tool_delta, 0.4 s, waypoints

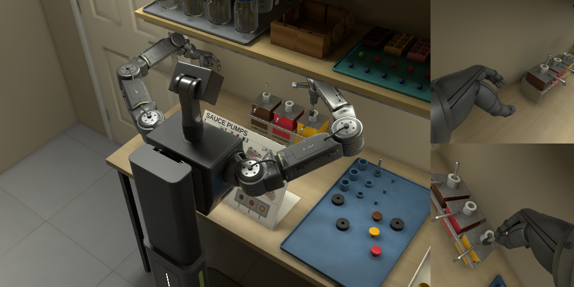R 307 1126 1490, 0 100 0, 26 1 96, 0, tips 14 35 104, 20 42 105, 4 46 105, -9 36 49, -18 35 44. L -82 1148 1778, 39 77 -51, -80 0 -60, 49, tips 13 -8 104, 20 -70 106, 5 -70 106, -8 -34 55, -18 -33 50. Base. Camera 1391, -4 66 75, 100 6 0

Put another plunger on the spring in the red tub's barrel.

R573554496500501499500t500507498i499498499m501495498r500500500l501499501 L501500500500499500499t500501500i500500500m500500500l500500500 B500500500
